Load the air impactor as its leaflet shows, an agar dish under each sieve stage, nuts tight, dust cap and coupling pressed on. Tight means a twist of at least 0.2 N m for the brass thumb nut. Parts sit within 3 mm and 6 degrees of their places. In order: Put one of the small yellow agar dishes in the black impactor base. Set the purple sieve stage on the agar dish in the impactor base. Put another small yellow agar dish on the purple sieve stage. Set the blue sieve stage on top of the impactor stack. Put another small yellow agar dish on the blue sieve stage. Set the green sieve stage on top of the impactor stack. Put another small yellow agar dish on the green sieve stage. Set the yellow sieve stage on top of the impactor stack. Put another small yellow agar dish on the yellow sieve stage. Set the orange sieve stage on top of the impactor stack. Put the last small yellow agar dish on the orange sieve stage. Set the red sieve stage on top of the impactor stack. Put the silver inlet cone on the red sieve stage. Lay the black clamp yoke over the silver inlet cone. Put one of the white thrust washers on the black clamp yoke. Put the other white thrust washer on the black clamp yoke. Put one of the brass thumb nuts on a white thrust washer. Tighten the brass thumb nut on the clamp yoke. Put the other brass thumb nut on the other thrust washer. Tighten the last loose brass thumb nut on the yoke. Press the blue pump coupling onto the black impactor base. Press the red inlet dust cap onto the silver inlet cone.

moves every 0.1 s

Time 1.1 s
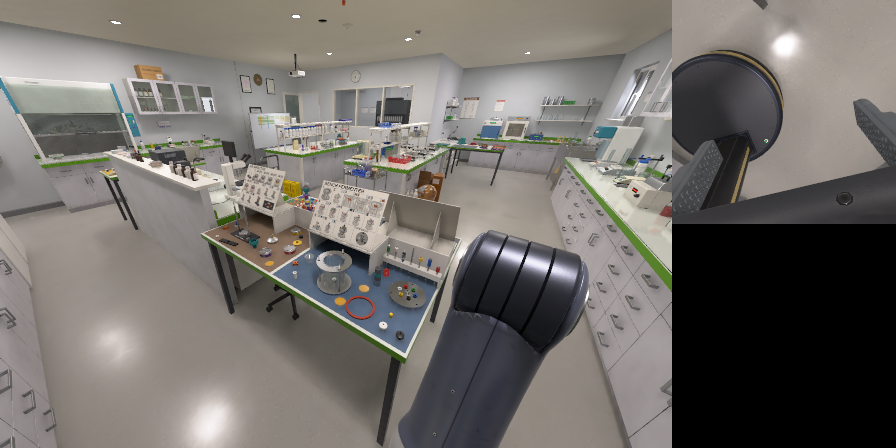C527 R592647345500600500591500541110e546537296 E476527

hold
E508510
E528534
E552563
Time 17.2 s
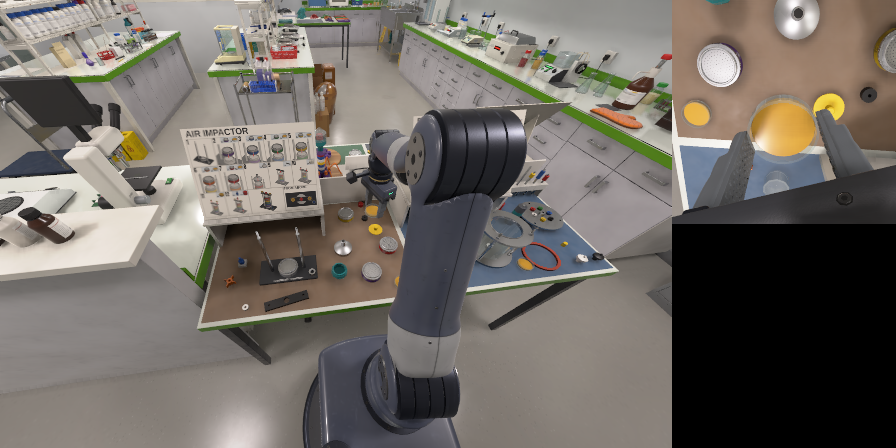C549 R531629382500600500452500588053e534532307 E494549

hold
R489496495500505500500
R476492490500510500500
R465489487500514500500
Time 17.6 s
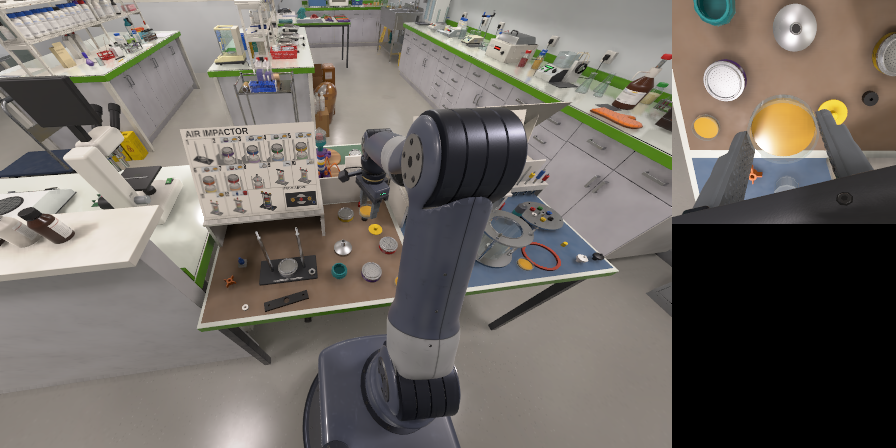C549 R524627379500600500461500592053e532531305 E494549

R458487486500517500500
R455487486500519500500
R454487485500519501500
R455487485500519501500
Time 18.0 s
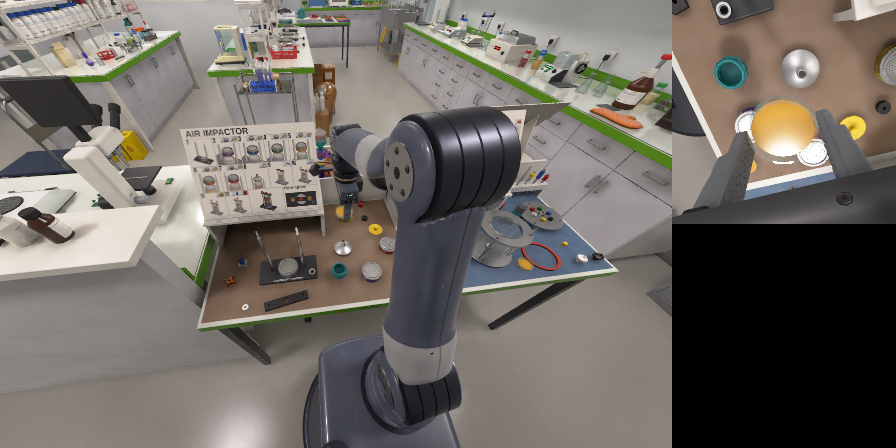C549 R505622373500600500488500599053e527529299 E494549

R456487485500519501500
R457487485500519500500
R457487485500519500500
R455487484500519501500
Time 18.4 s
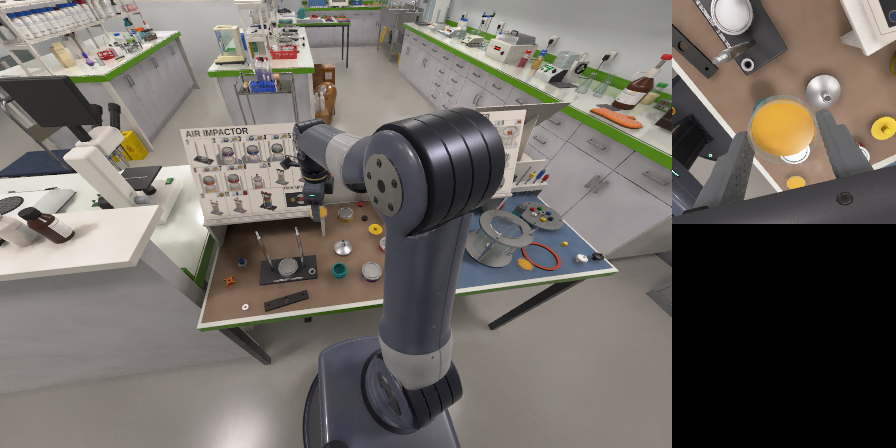C549 R485616367501600500517499599053e521529296 E494549

R455487484500519501500
R457489484499519501500
R458491485499519501500
R464499487500518500500
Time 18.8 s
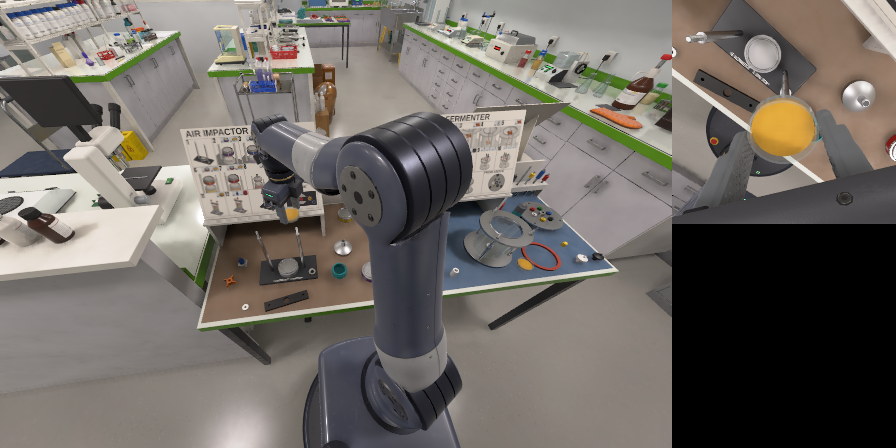C549 R466612361500600500544500590053e515530295 E494549

R471509488500517500500
R478526490500510501500
R484541492500504501500
R493550495
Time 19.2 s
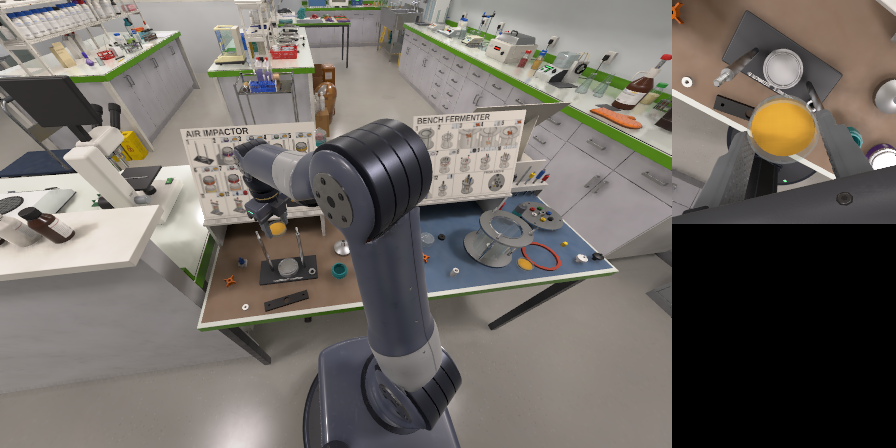C549 R458623357501600500555500583053e509532298 E494549

R499553498
R501553499
R501553499
R501551499
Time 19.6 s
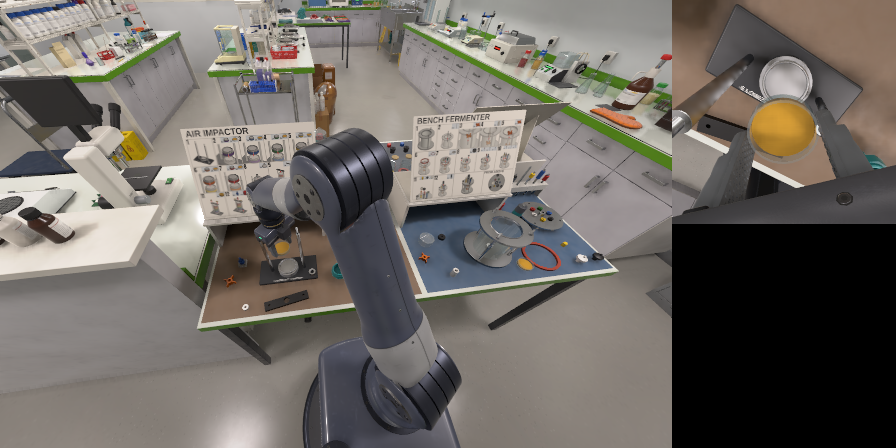C549 R457650356500600500555500583053e502538305 E494549

R501550500
R501544500
R501537500
R501529499
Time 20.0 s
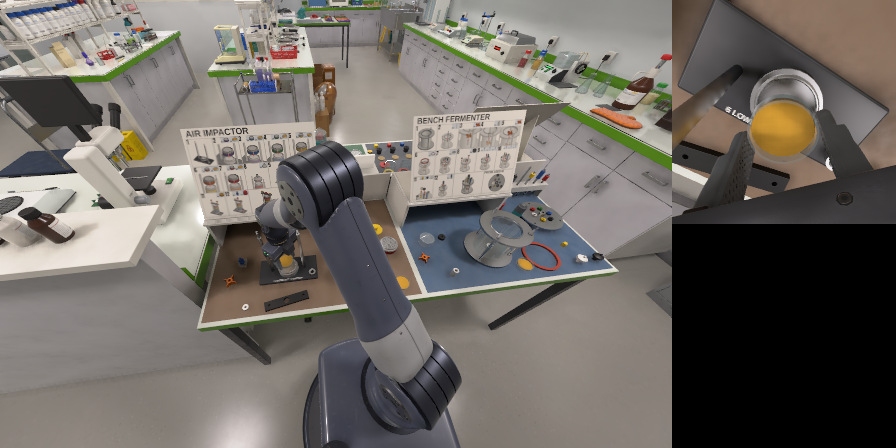C549 R457668356500600500555500583053e495546313 E494549

R501522499
R501512499
hold
hold
R501499500
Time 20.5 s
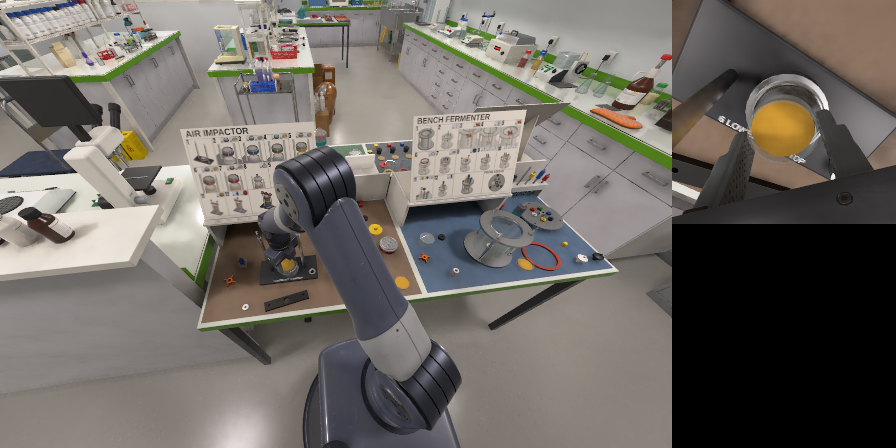C549 R457673356500600500555500583053e493549315 E494549

hold
R502502502
R502504504
R501505504
R501505502
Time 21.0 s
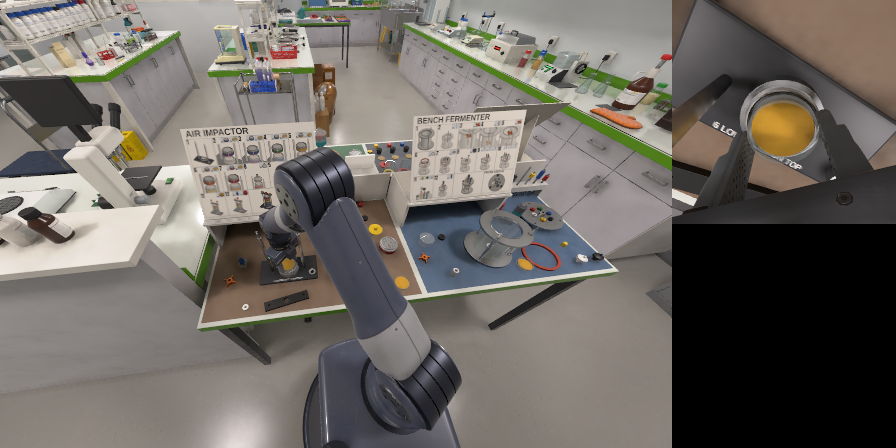C549 R457675358500600500555500583053e493551317 E494549

R501503500
hold
hold
R501499500500500500515
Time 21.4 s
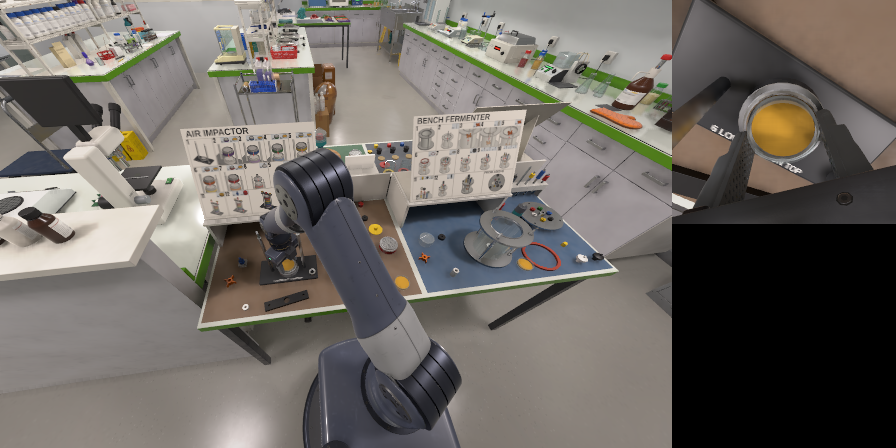C549 R457676358500600500555500583053e492551317 E494549

hold
hold
R501500499
hold
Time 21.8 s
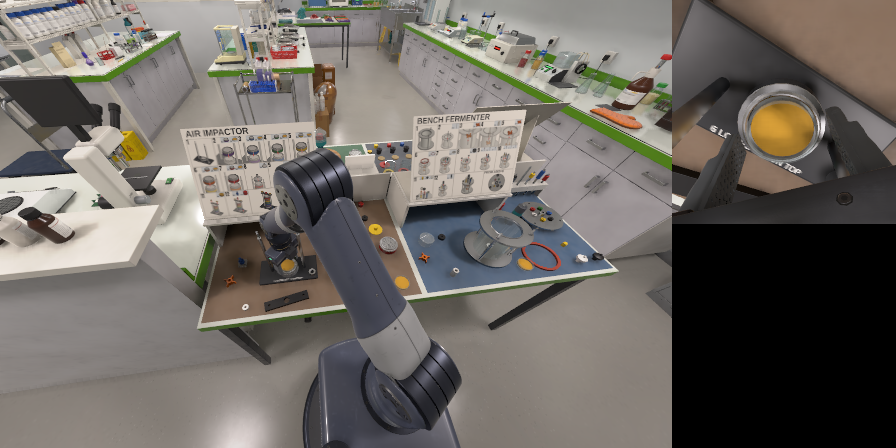C549 R457676358500600500555500583068e492552317 E494549

hold
hold
R501487499
R501473499
R501460500
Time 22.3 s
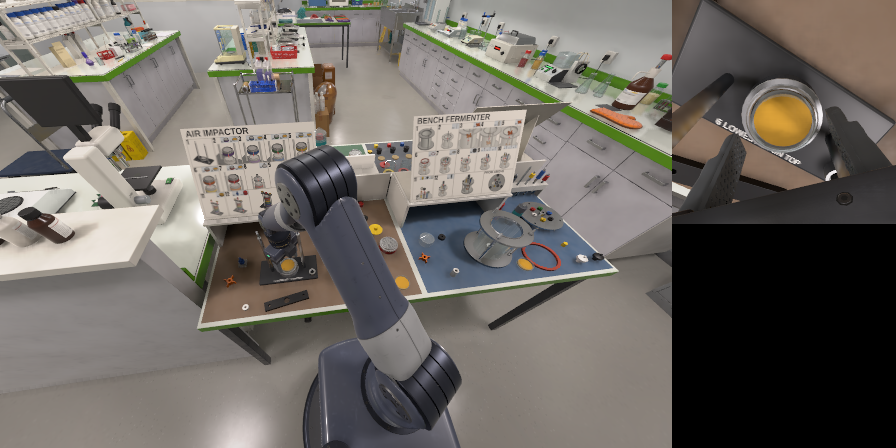C549 R457670358500600500555500583068e494548315 E494549

R501452500
R500447500
R500446500
R501448500
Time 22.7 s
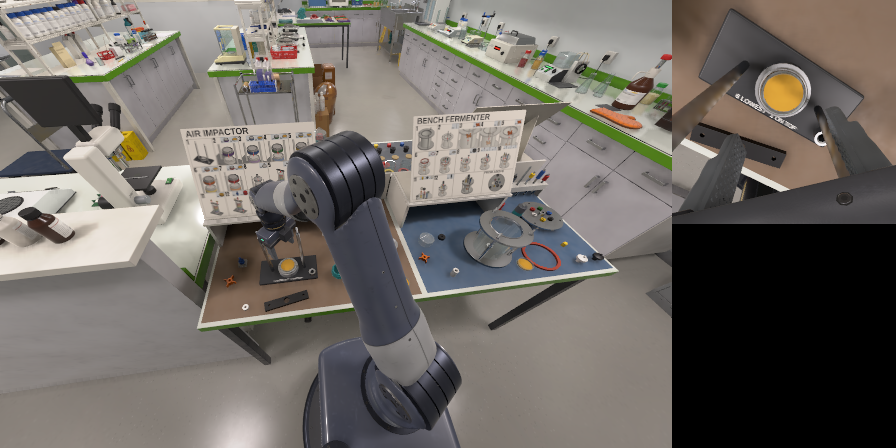C549 R457648358500600500555500583068e501539306 E494549

R504449500
R516455499
R529465499
R540486498
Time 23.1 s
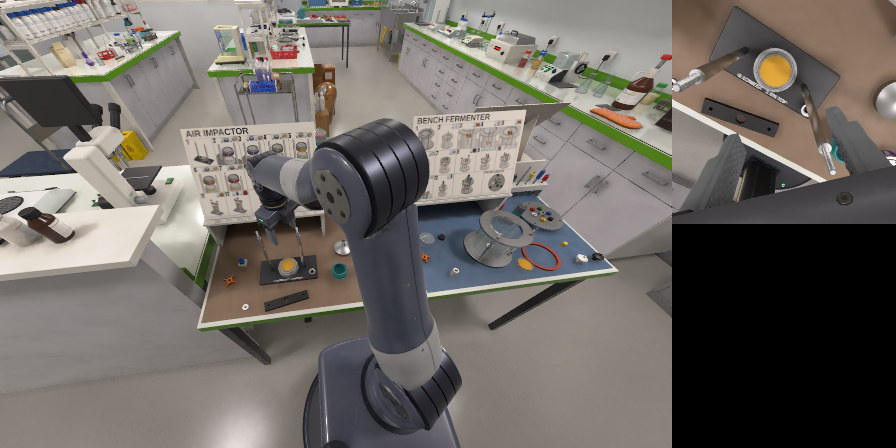C549 R461631358500600500555500583068e510532299 E494549

R547506497
R550519495
R549522495500500500518
R549523496
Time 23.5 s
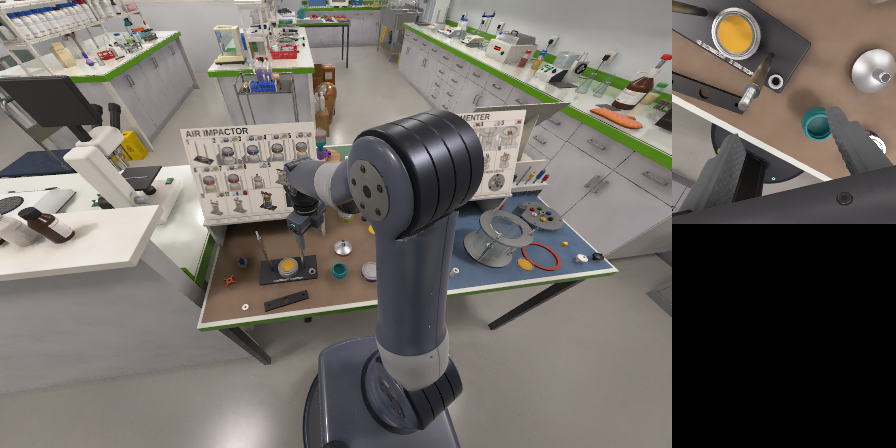C549 R483635356500600500555501583073e519529296 E494549

R548524497
R547523497
R546522497
R548522497
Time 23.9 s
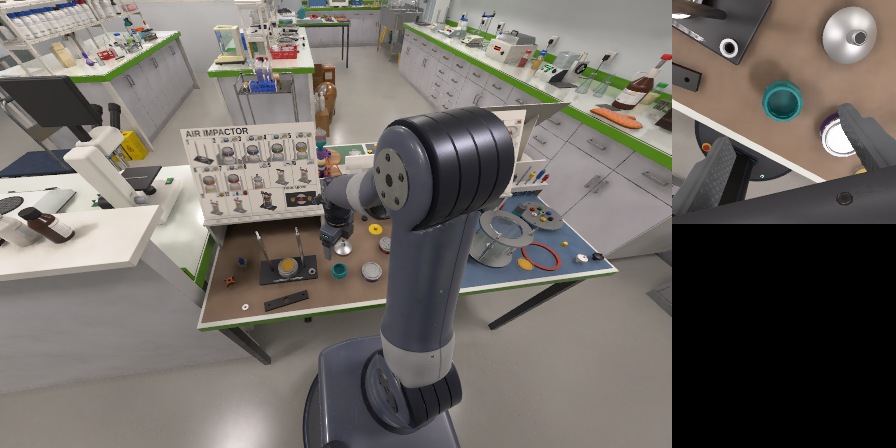C549 R504645355499600499555501583086e524529297 E494549

R548523497
R547524497
R545525497
R540530497501500499500
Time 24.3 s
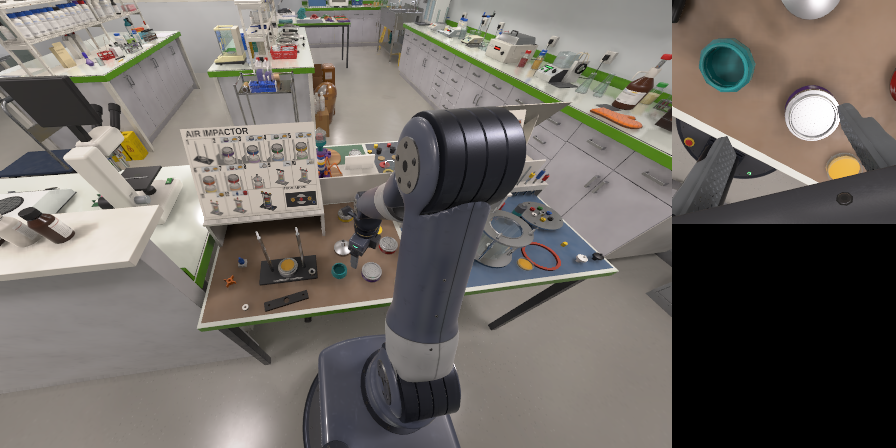C549 R524656354499600500555501583086e531530303 E494549

R532534496
R518529497
R507521498
R501512499
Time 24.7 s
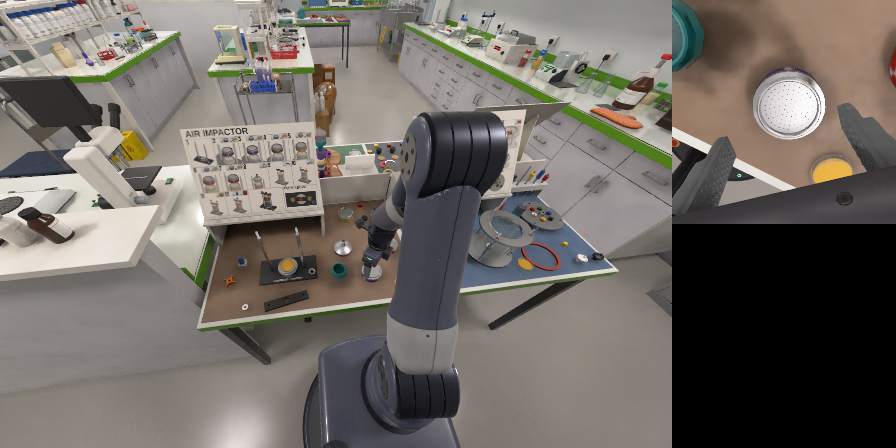C549 R533669353500600500555500583086e534535313 E494549

hold
hold
hold
R502509501
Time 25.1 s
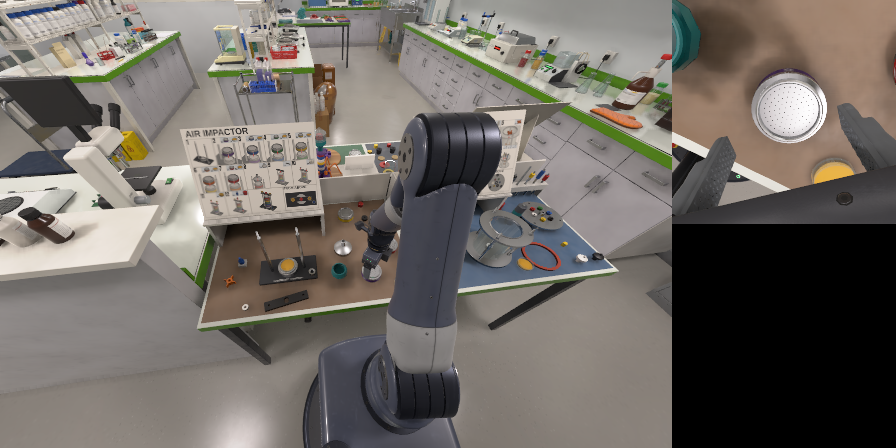C549 R533670353500600500555500583086e534536314 E494549

R503518503
R503521503
R501519502
R500518501
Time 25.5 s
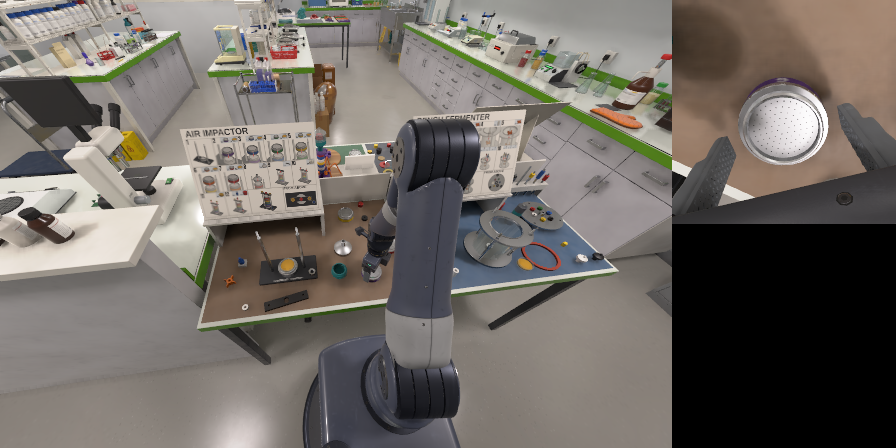C549 R533679354500600500555500583086e534541322 E494549

R500516500
R500510500
hold
hold
R501499499500500500478
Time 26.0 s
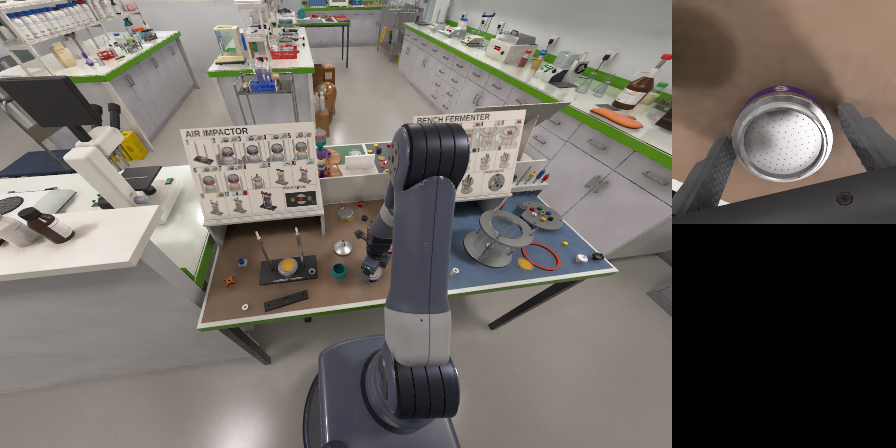C549 R533683354500600500555500583086e534544325 E494549

hold
hold
hold
hold
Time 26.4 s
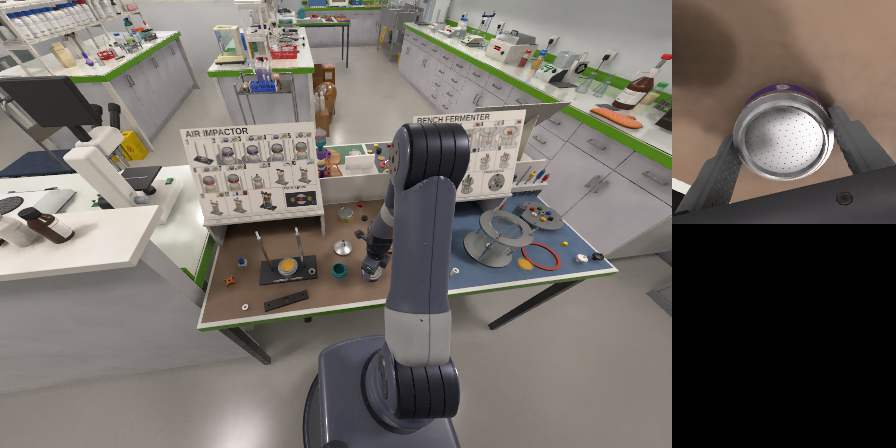C549 R533683354500600500555500583071e534544325 E494549

hold
R500497499
R500487499500500500504
R500477500
R500473499
